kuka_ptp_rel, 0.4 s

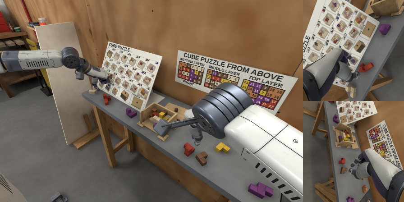R joints 87 52 -83 123 64 -66 24, 509 -131 163, 15 -16 -98, 68 73 -1, 0, tips 15 36 124, 16 57 126, 6 43 74, -10 40 66, -21 39 60. L joints 72 78 -79 102 72 -47 -1, 562 429 95, 10 21 -97, -90 43 0, 20, tips 15 -22 124, 15 -71 125, 6 -44 74, -10 -40 67, -21 -39 60. Torso joints 705. Camera 198 -224 516, 62 53 -59, 65 -76 0

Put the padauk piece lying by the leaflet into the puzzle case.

R: PTP_REL {A1 1.30, A2 14.48, A3 2.36, A4 3.92, A5 5.22, A6 -0.28, A7 10.85}
L: PTP_REL {A1 -2.54, A2 -0.92, A3 -1.11, A4 -3.39, A5 -0.16, A6 4.25, A7 -2.64}
L: GRIP(19.8)
SET_torso({t1 -0.9})
